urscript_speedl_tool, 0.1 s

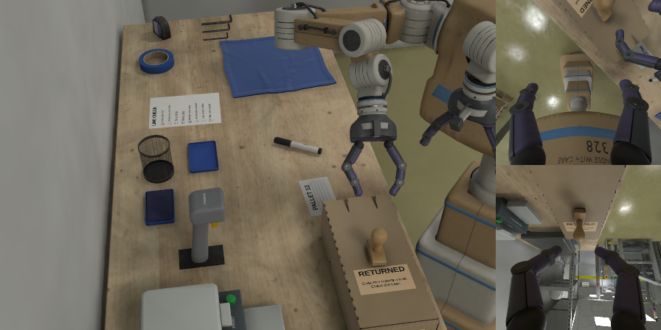R 223 866 847, 1 70 -72, 100 1 2, 52, tips 0 -34 145, 0 34 147. L 375 778 846, 0 100 0, -79 0 62, 126, tips 0 75 146, 0 -74 147. Camera 1098, -3 68 73, 100 4 0

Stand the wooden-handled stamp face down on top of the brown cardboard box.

speedl(in_tool([0.004, -0.004, -0.080, 0.00, 0.00, 0.00]), a=5) # right
rq_move(149) # right
set_thumb([0.000, 0.000, 0.000]) # right
set_index([0.000, 0.000, 0.000]) # right
speedl(in_tool([-0.003, 0.001, -0.001, 0.00, 0.00, 0.00]), a=5) # left
rq_move(0) # left
set_thumb([0.000, 0.000, 0.000]) # left
set_index([0.000, 0.000, 0.000]) # left
